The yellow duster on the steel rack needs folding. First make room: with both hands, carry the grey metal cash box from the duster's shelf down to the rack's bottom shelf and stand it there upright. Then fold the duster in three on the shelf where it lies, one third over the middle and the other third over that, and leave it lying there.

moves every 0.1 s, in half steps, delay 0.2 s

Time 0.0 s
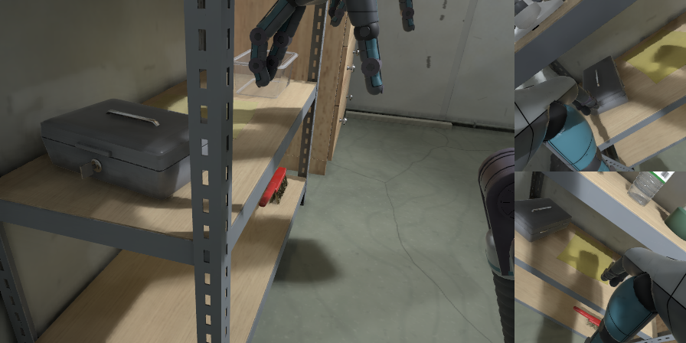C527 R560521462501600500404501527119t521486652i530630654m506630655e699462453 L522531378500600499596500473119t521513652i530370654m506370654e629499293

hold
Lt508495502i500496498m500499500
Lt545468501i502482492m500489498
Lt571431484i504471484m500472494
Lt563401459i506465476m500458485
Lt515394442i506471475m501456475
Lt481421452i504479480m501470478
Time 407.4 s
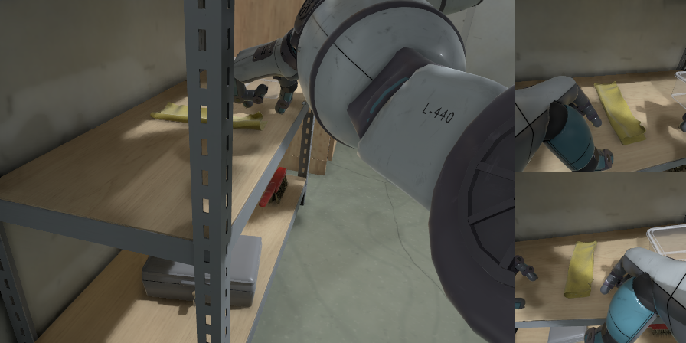C527 R531558470480580443413513548042t521515653i521601655m509555593e673475494 L506557429511583555597503476027t521475653i522410655m509445593e539522280

R535482515494500495500 L552478456500504487500t500504500i500497500e507490457
R536484513494500495500 L549480459499504488500t500506500i500494500e508490460
R528486511494500495500 L538484467498502490500e506492470
R519490507495500496500 L527488477499502493500
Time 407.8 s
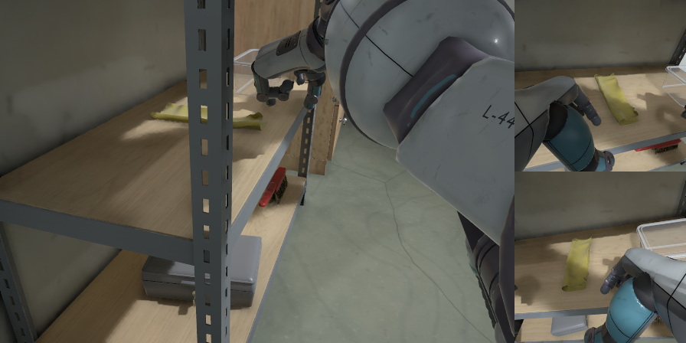C527 R540553474483578439415519549042t521515653i521601655m509555593e678462499 L518552419519582554596494474034t521479653i522405655m509445593e542520269

L514496489
hold
R500500500
L500498500
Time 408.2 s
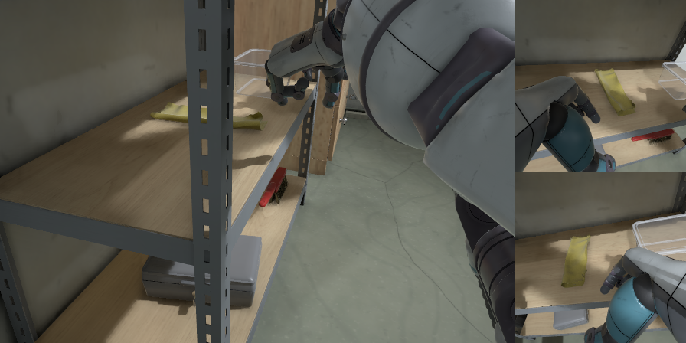C527 R543552475484577438415521548042t521515653i521601655m509555593e678458500 L522550416522581554596491473039t521483653i521401655m509445593e542519266

hold
hold
hold
hold
hold
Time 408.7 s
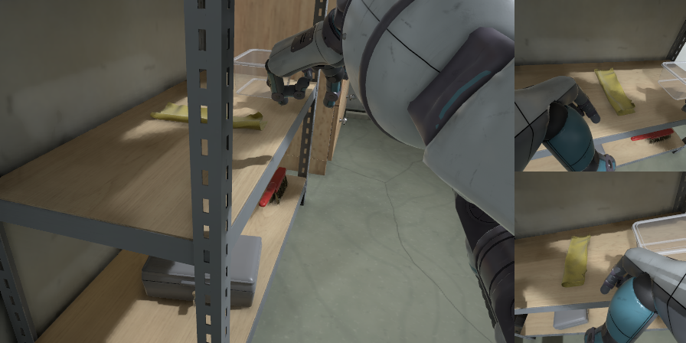C527 R543552475484577438415521548042t521515653i521601655m509555593e678458500 L522550416523581553596491473039t521483653i521401655m509445593e542519266

hold
hold
hold
hold
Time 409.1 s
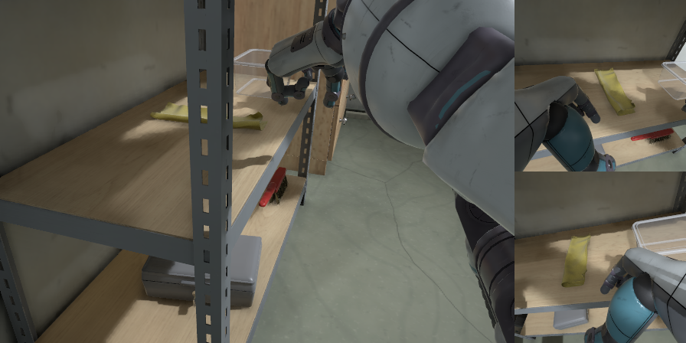C527 R543552475484577438415521548042t521515653i521601655m509555593e678458500 L522550416523581553596491473039t521483653i521401655m509445593e542519266

hold
hold
hold
hold
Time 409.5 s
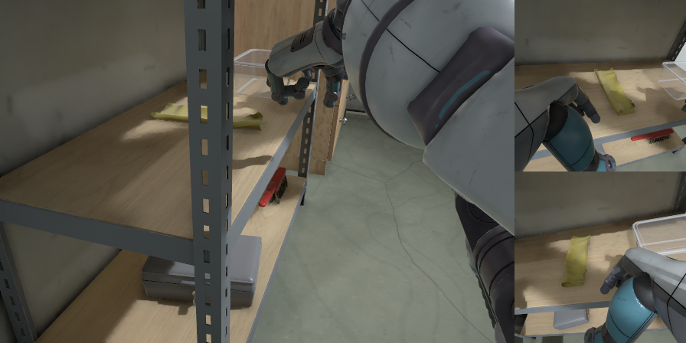C527 R543552475484577438415521548042t521515653i521601655m509555593e678458500 L522550416523581553596491473039t521483653i521401655m509445593e542519266

done
